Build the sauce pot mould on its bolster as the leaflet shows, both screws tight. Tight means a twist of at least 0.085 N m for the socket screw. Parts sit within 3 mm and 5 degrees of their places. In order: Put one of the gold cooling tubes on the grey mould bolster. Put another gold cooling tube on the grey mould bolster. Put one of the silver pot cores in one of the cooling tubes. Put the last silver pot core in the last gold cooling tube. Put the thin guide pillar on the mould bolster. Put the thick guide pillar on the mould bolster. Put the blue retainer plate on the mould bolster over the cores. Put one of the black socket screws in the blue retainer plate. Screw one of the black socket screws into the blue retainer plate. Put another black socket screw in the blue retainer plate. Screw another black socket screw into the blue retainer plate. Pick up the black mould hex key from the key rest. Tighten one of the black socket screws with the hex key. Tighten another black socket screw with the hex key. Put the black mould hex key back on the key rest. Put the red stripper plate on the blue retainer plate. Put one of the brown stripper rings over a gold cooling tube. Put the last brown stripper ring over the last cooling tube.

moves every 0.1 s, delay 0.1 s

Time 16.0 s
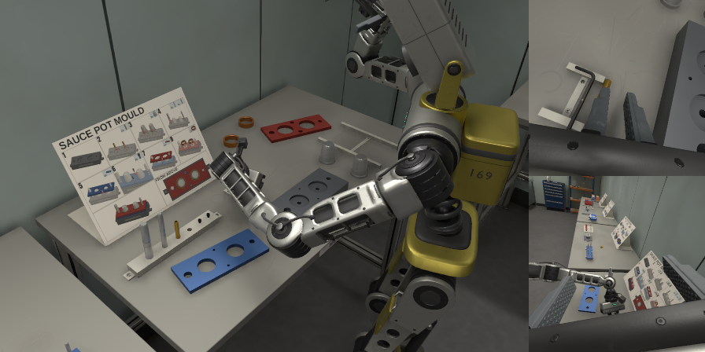C537 R543604550420516443442460571110e573660608 L492726538539570559584500445022e512688444

L488509502502513499500
hold
hold
hold
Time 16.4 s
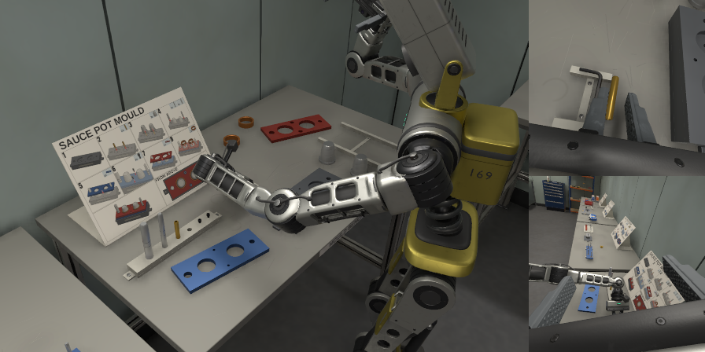C537 R543604550420516443442460571110e573660608 L488728539549568554574500433022e511683458

L500501499500500500500
L500502500
L500509500
L500516501
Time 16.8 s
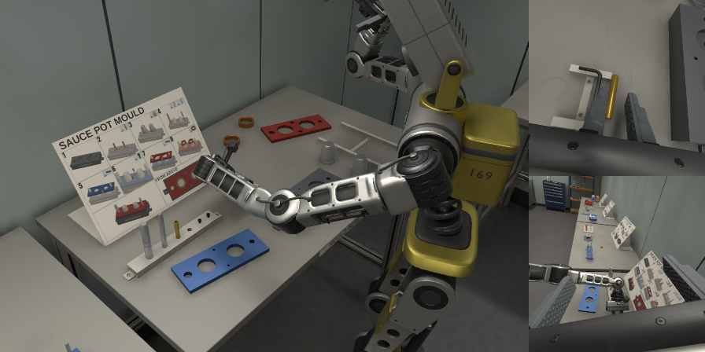C537 R543604550420516443442460571110e573660608 L488729539549568554574500433022e511683458

L500519500
L499516500
L500510500
hold
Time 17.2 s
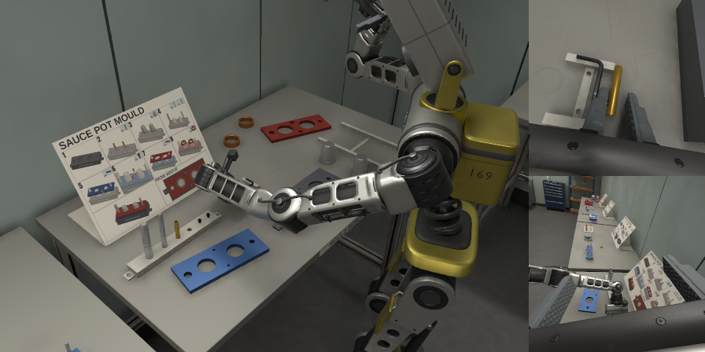C537 R543604550420516443442460571110e573660608 L488736539549568554574500433022e512684461

hold
L499500500500499500478
hold
L500500500500500500500
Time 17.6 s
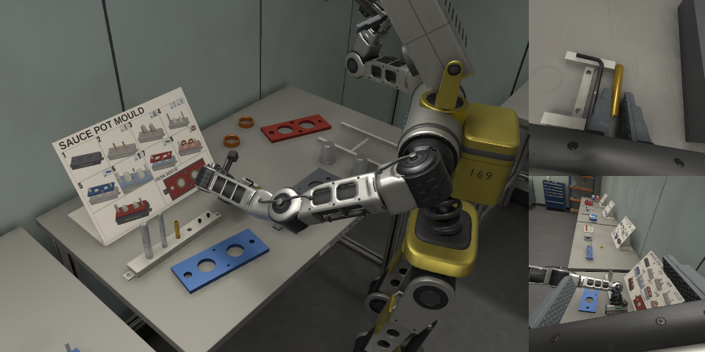C537 R543604550420516443442460571110e573660608 L488737539549568555575500433011e513684461

hold
L500500500
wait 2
L500492500499502501500
L502483499497506503500
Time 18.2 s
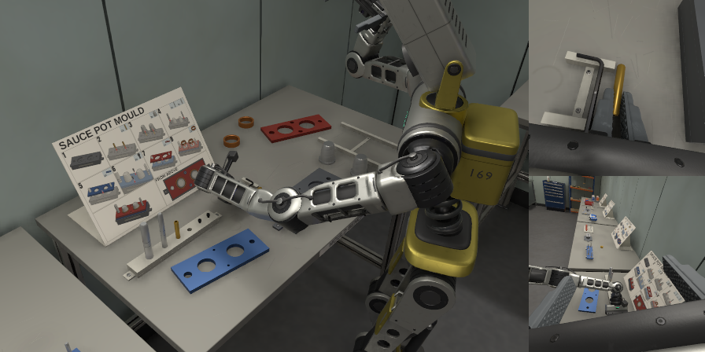C537 R543604550420516443442460571110e573660608 L488737539549568554574500433010e513684461

L507480496493515508500
L514481494490525513500
L522478494489530516500
L527475494490531517500
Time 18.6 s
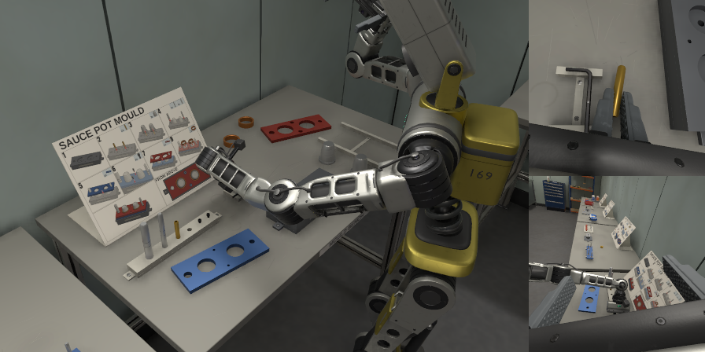C537 R543604550420516443442460571110e573660608 L491729537550578537558501419010e510679463

L528476493492530518500
L527477494495530519500e496489501
L524481496497531520500
L521484497499531520500
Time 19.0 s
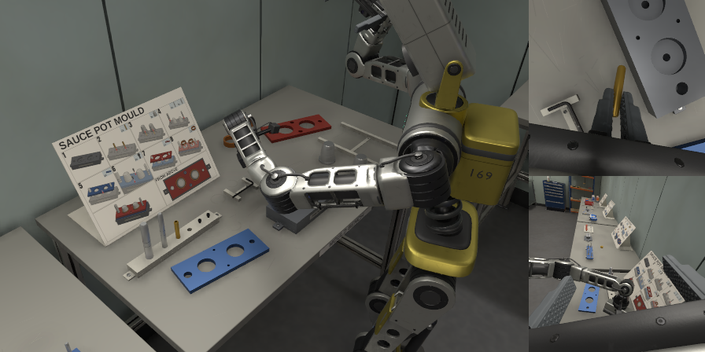C537 R543604550420516443442460571110e573660608 L502719535536593506516501401010e508672464

L519487498502530519500
L518489499504530519500
L519491500506530518500
L520492502508530518500
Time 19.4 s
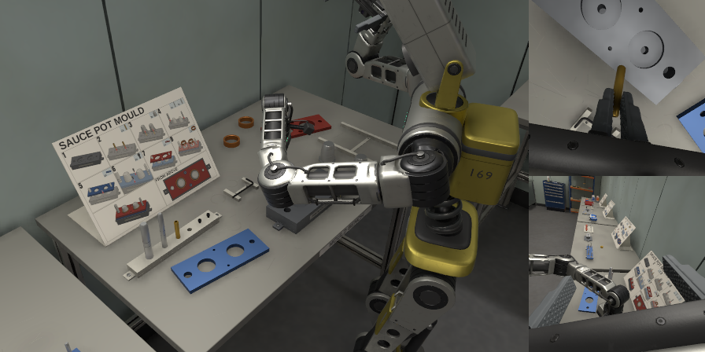C537 R543604550420516443442460570110e573660608 L511713534506600499470501405010e506668463

L520493503511530517500
L521495503512530515500
L525497504514530513500e497505483
L528499505516530512500
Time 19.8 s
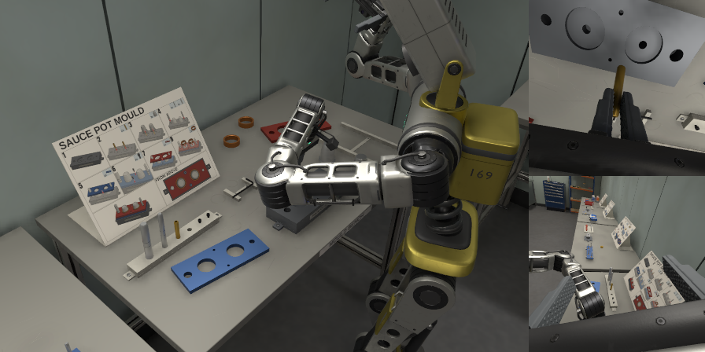C537 R543604550420516443442460570110e573660608 L520710535483597516431500428010e504665459

L529503505517530511500
L528506505518530509500
L524511505519530506500
L519515504518528504500
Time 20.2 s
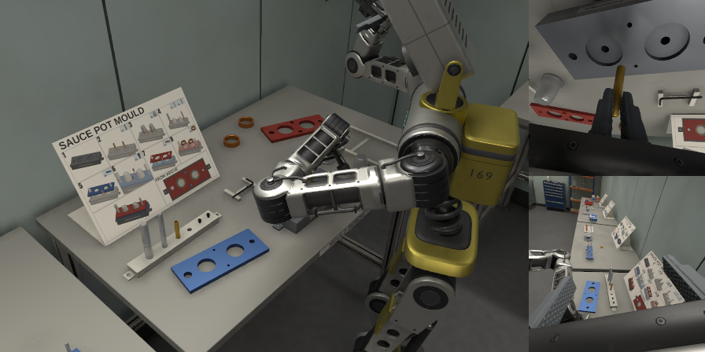C537 R543604550420516443442460570110e573660608 L532711537482586548406500465010e504669449

L512517502513520502500
L505515501507511500500
L501510501503505500500
hold
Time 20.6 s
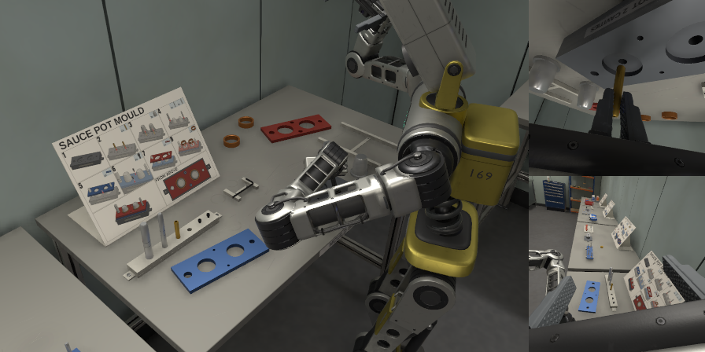C537 R543604550420516443442460570110e573660608 L538718538497574567400500496010e506675437

hold
hold
L499500499501500500500
L498501499502500500500
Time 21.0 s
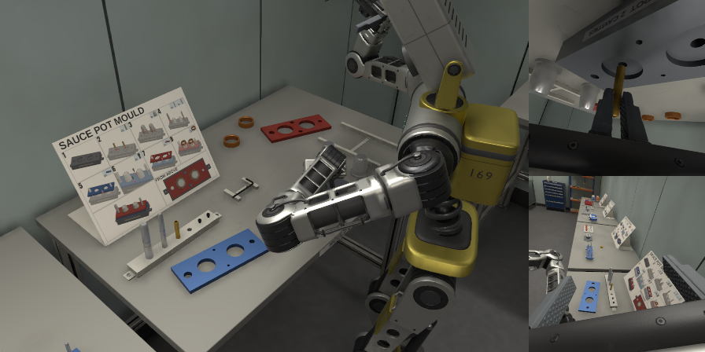C537 R543604550420516443442460571110e573660608 L538719538498573568400500497010e506676437

L499502499502500500500
L500504500
L500505500
L500506500
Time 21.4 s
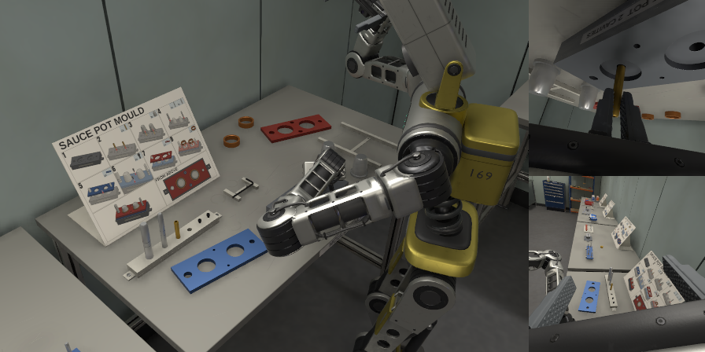C537 R543604550420516443442460571110e573660608 L537720538498572570400500497010e506677435

L500506500
L500506500
L500506500
L500505500
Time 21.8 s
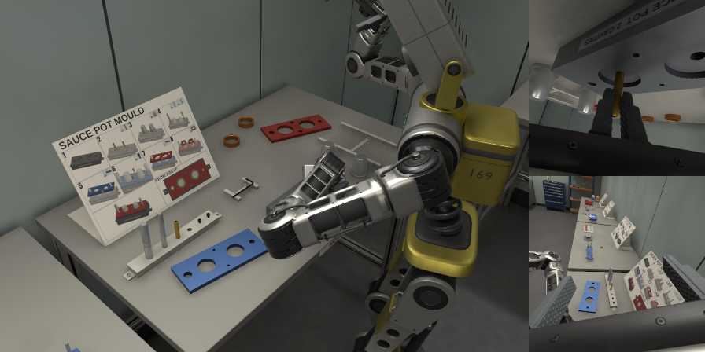C537 R543604550420516443442460571110e573660608 L537722538498572570400500497010e507678435

L500505500
L500506500
L500506500
hold
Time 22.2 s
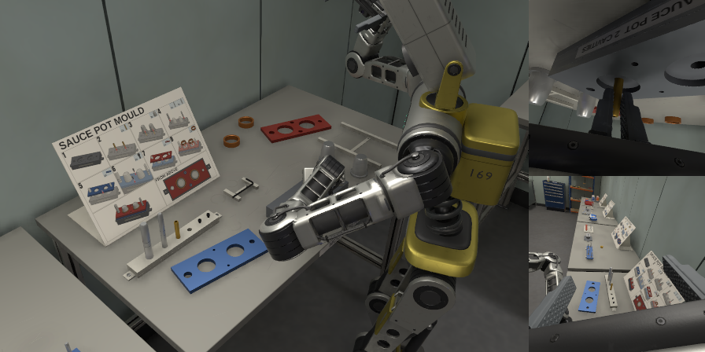C537 R543604550420516443442460571110e573660608 L537725538498572570400500497010e508679435

hold
L500501499500499500512
hold
L499499500500500500500
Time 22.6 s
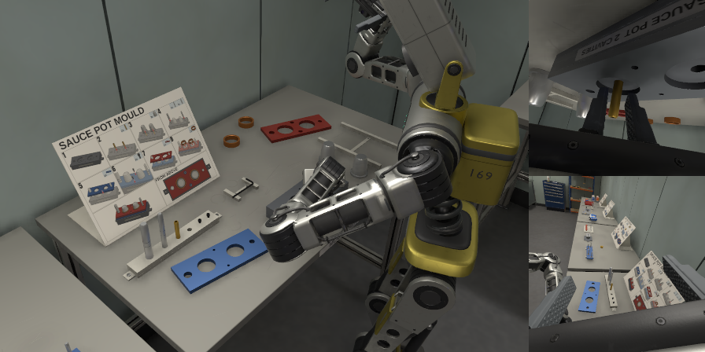C537 R543604550420516443442460571110e573660608 L537725538497571570400500497022e508680434

hold
L500497500
L500488500
L499479500499497500500
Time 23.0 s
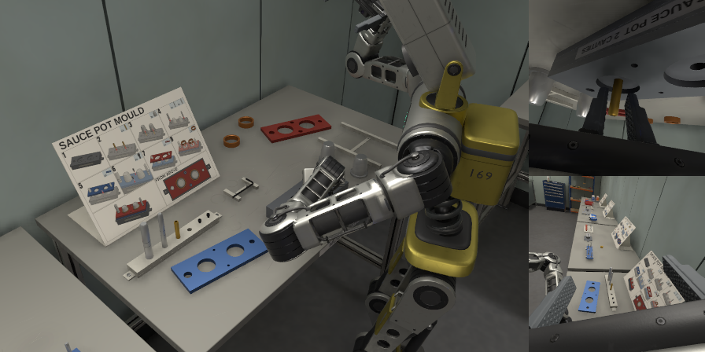C537 R543604550420516443442460571110e573660608 L537724538498572570400500497022e508680434

L496476499496488499500
L492478496493478499500
L487483493492471498500
L482489490491467497500
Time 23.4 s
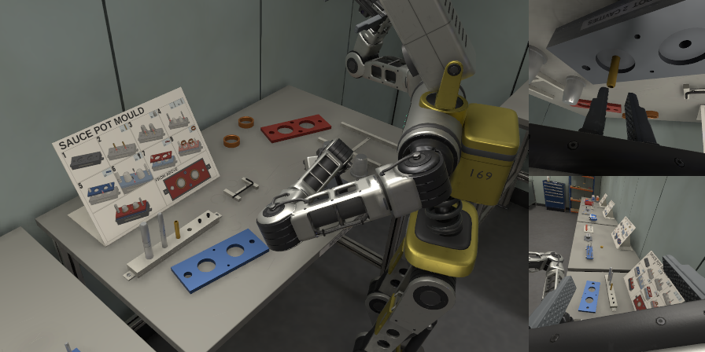C537 R543604550420516443442460571110e573660608 L535715537484576563403500474022e506677439

L478493487491465496500
L475496484491465494500e503503519
L473498482492466493500e499495512
L472500481493466493500e494482509
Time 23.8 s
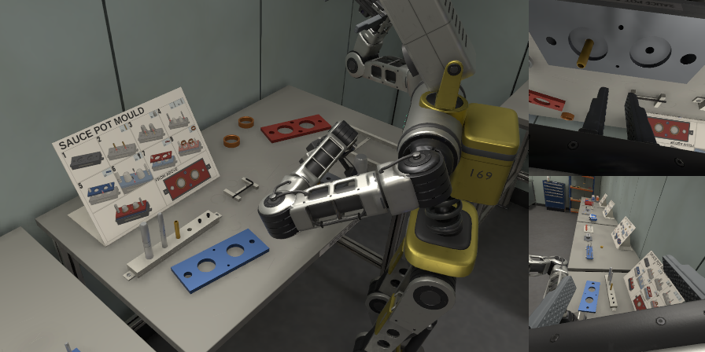C537 R543604550420516443442460571110e573660608 L525712531464585538429501430022e507678449

L470500481494466492500e492477504
L470501480495466491500e492478497
L471502480496466490500e493480494
L474503482498466490500e495483495
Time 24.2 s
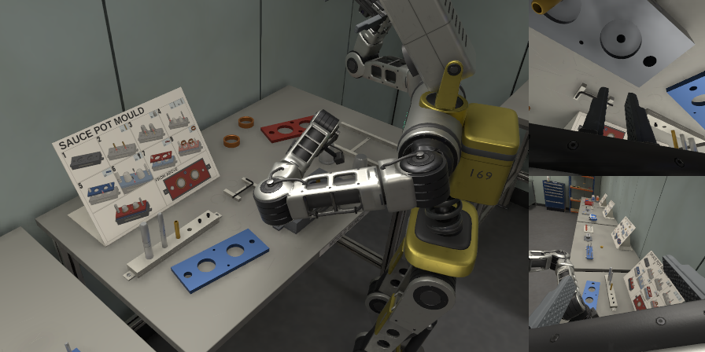C537 R543604550420516443442460571110e573660608 L512712522463592511472500404022e504669451

L477502484499466490500e496485495
L479502486500466490500e498493495
L481502487502466490500e500502492
L481502487503466491500e500504488
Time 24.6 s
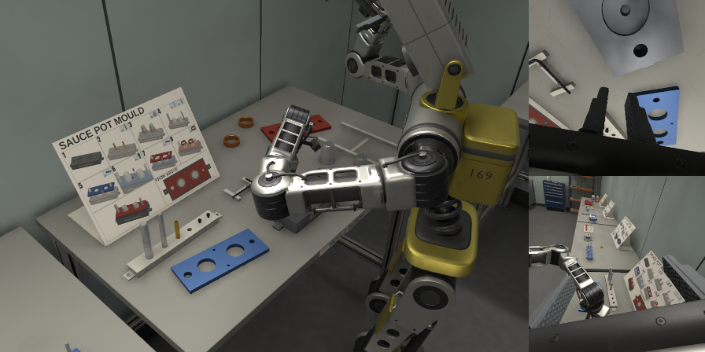C537 R543604550420516443442460571110e573660608 L502713516476597494523500403022e502664448

L481502488504467491500e500504488
L481503489505467492500e501507487
L481502490507466493500
L480502490508466493500
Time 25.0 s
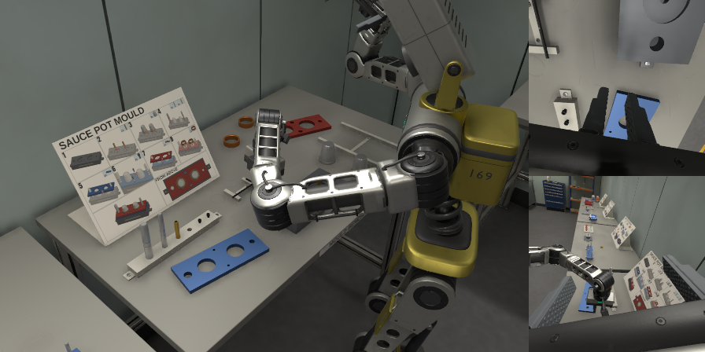C537 R543604550420516443442460571110e573660608 L494714510493600493567499426022e503666443

L480502490508467494500
L479502491508467496503
L478502492509466497500
L477501491510466498500
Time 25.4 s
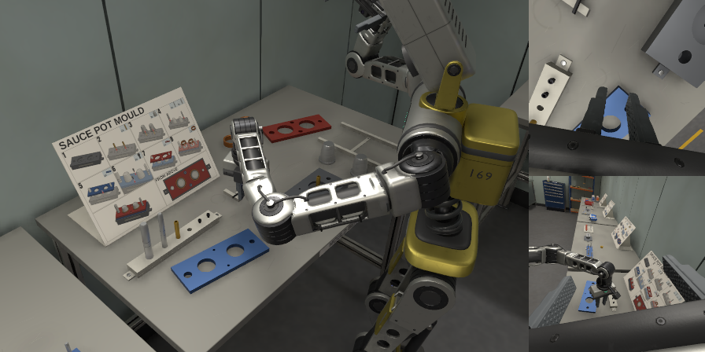C537 R543604550420516443442460571110e573660608 L485715506502600505595499468025e504669436

L476501490510466499500
L475501490510466501500
L474502490510466502500
L473501490510467503500
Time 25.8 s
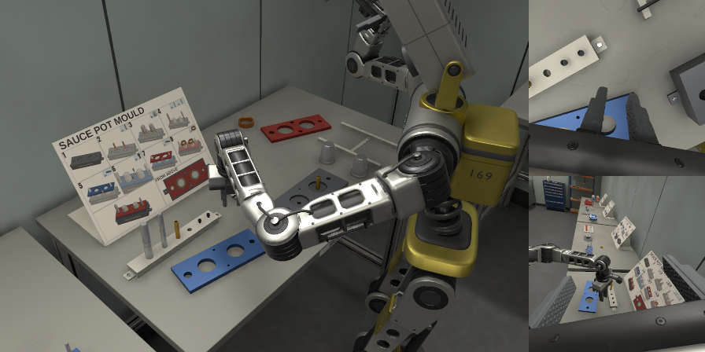C537 R543604550420516443442460571110e573660608 L475715502496598520598500519025e506671427

L471501489509467504500
L470501487509466505500
L468501486508466507500
L467501484507466508500
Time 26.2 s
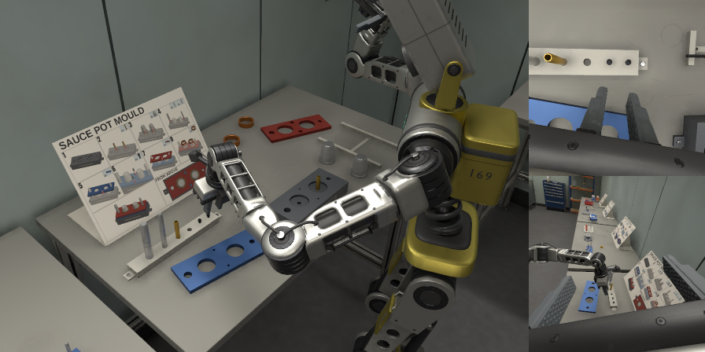C537 R543604550420516443442460571110e573660608 L462716497478594527576499564025e508674420

L466501483506467508500
L467501482504470508500
L473501486503477506500
L481501491502485504500
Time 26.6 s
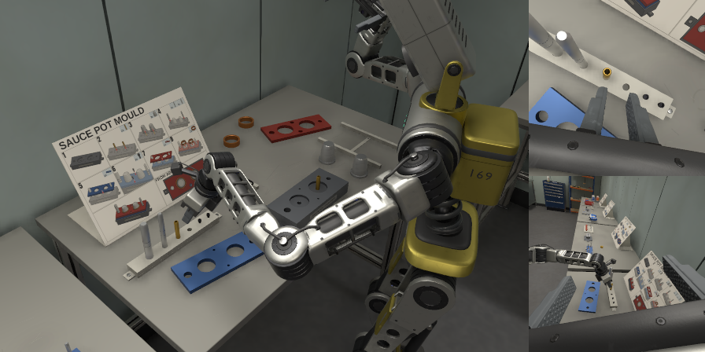C537 R543604550420516443442460571110e573660608 L448716490457588519540500592025e510675418

L491500495
L498500498500498501500
hold
hold
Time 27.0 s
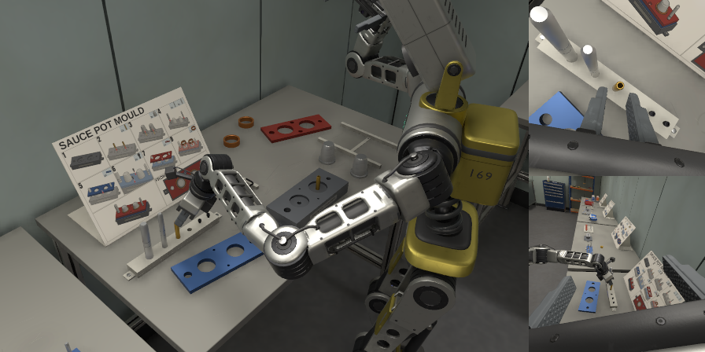C537 R543604550420516443442460571110e573660608 L444716488453587515530500595025e510676419

L497505502
L493511504499501500500
L491516505
L490518505
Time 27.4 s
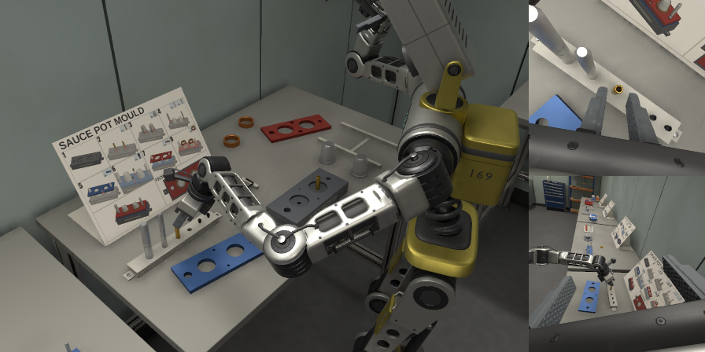C537 R543604550420516443442460571110e573660608 L442719489453587515531500595025e509677421

L492516504
L494512502
L497506501
hold
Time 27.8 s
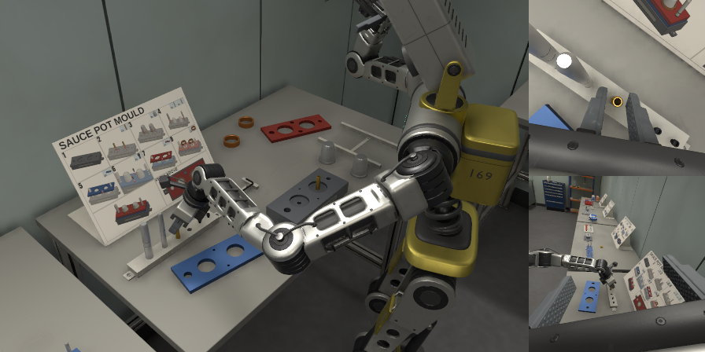C537 R543604550420516443442460571110e573660608 L439726490453587515531501595025e509679425

hold
L500499500500500501475
hold
hold
hold
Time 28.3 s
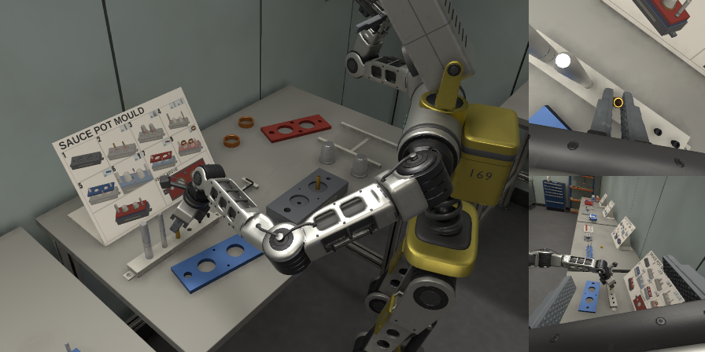C537 R543604550420516443442460571110e573660608 L439726490452587515531501595011e509679425

L499500500
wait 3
L500490500500501500500
L503479502500502500500
L517473507500506500500
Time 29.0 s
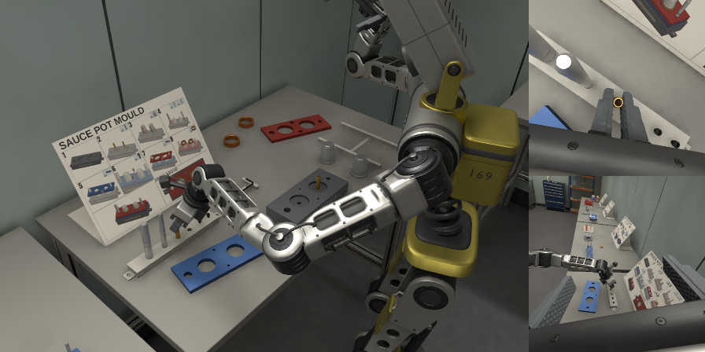C537 R543604550420516443442460571110e573660608 L439724490452587515532501595011e509678425

L532474513500511500500
L542480517500512500500
L547487519500511499500
L550494520500510499500
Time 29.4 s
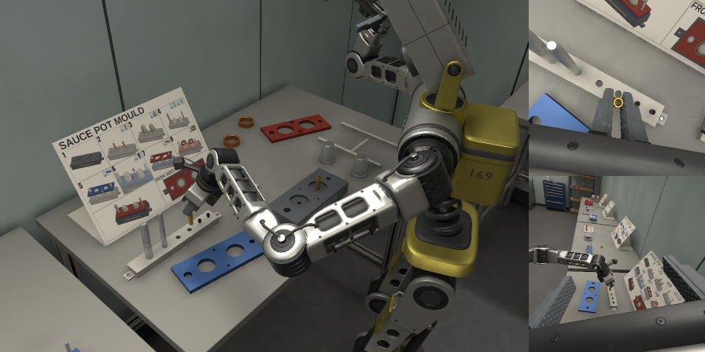C537 R543604550420516443442460570110e573660608 L451713495454586522544501590011e509676420

L551496520500509499500
L551498520500510499500
L551498521500512499500
L551498521500512500500
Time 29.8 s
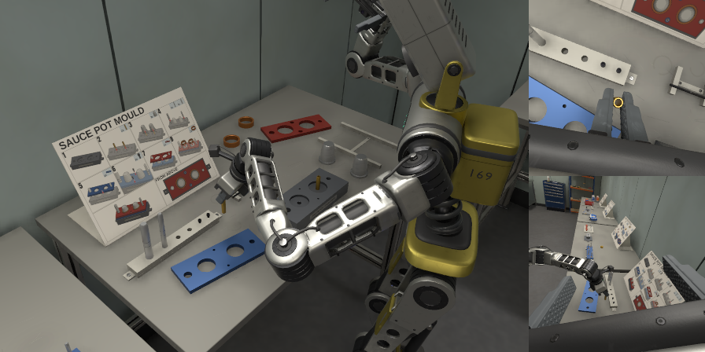C537 R543604550420516443442460570110e573660608 L472711504458586528556501583011e510678419

L551498520500512500500
L551498520500511499500
L550498520500510499500
L550500520500510500500
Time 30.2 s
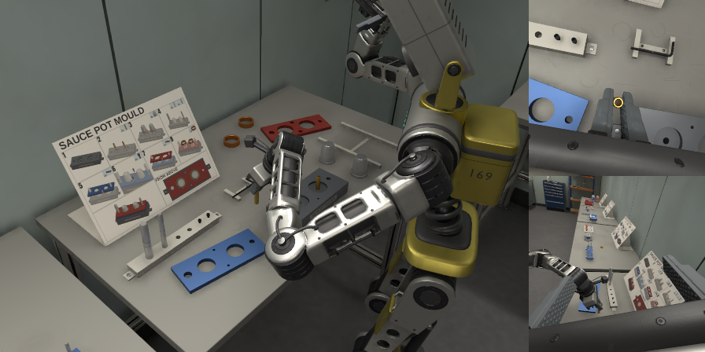C537 R543604550420516443442460570110e573660608 L494710512464587535570500571011e510680423

L550503519500510500500
L546510518500511500500
L540516516500511500500
L526519510500509499500
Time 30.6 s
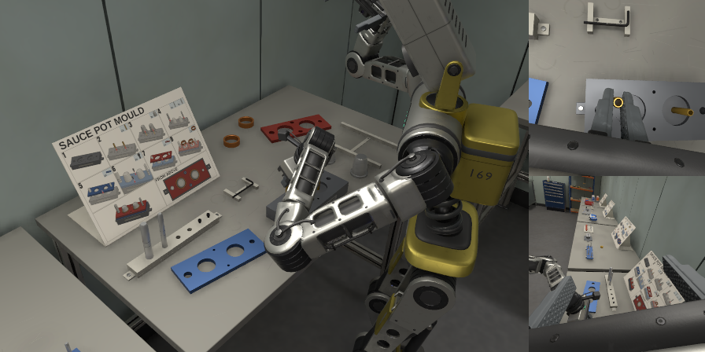C537 R543604550420516443442460571110e573660608 L515712521469586540580501560011e511685433

L511517504500505499500
L502511501500502500500
L500504500
hold
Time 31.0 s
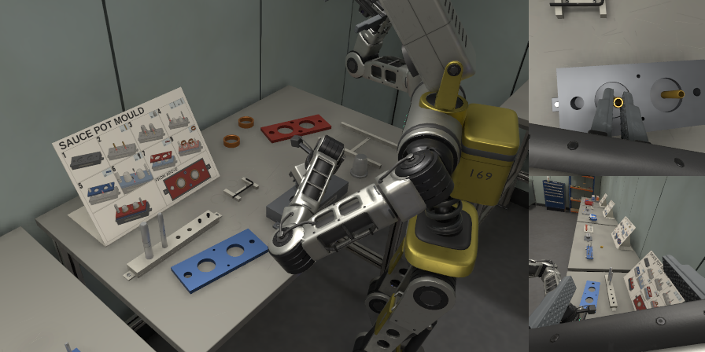C537 R543604550420516443442460570110e573660608 L522719523473587542585500553011e513689435

hold
L499500500
L499500500500500499500
L499500500
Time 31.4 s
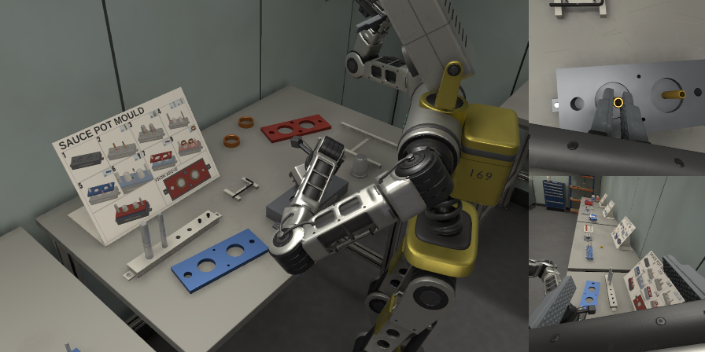C537 R543604550420516443442460571110e573660608 L522719523473587542585500553011e513689434

L499502500
L499505500
L500506500
L500506500
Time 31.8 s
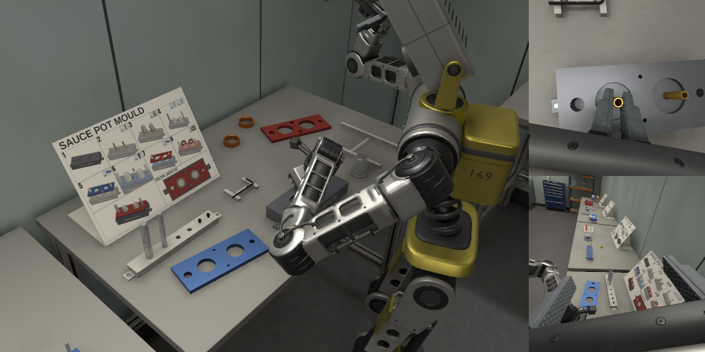C537 R543604550420516443442460571110e573660608 L522720523474587542585500552011e513689434

L500506500
L500506500
L500506500
L500506500
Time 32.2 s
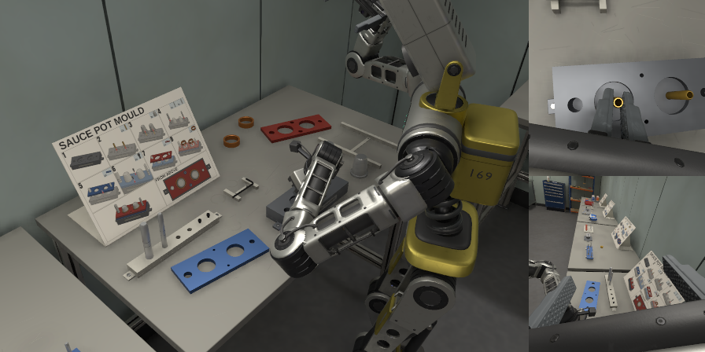C537 R543604550420516443442460571110e573660608 L522723524474587542585500553011e514690433

L500505500
L500505500
L500504500
hold
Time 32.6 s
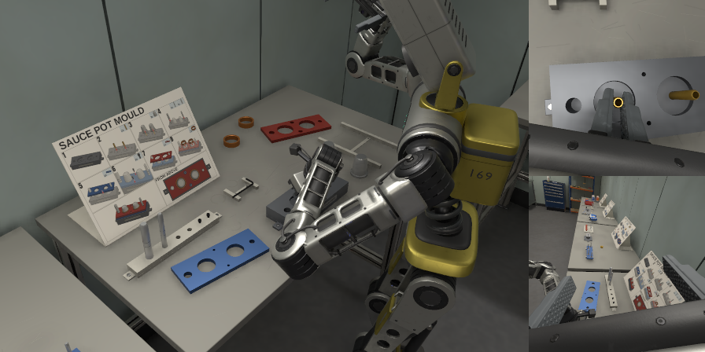C537 R543604550420516443442460571110e573660608 L522725524474587542585500553011e514691433

hold
L500500500500500500511
L500498500
L500490500
